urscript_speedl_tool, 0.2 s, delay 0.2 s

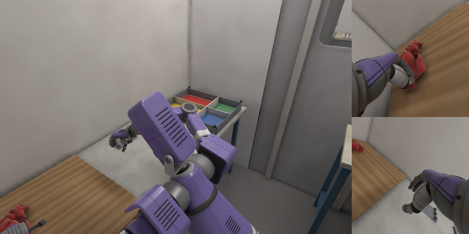R -334 757 926, -23 97 9, -89 -24 38, 50, tips 15 14 124, 21 79 126, 4 79 125, -12 80 122. L -647 887 488, -10 99 6, 83 11 -54, 0, tips 17 -44 122, 21 -56 125, 4 -57 124, -12 -53 122. Base. Camera 1760, -1 52 85, 100 2 0

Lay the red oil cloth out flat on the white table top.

speedl(in_tool([0.000, 0.000, 0.000, 0.00, 0.00, 0.00]), a=5) # right
rq_move(122) # right
set_thumb([0.000, 0.000, 0.000]) # right
set_index([0.000, 0.000, 0.000]) # right
set_middle([0.000, 0.000, 0.000]) # right
set_ring([0.000, 0.000, 0.000]) # right
speedl(in_tool([0.006, -0.014, -0.071, 0.12, 0.00, 0.04]), a=5) # left
rq_move(255) # left
set_thumb([0.000, 0.000, 0.000]) # left
set_index([0.000, 0.000, 0.000]) # left
set_middle([0.000, 0.000, 0.000]) # left
set_ring([0.000, 0.000, 0.000]) # left
set_base([0.000, 0.000, 0.00])
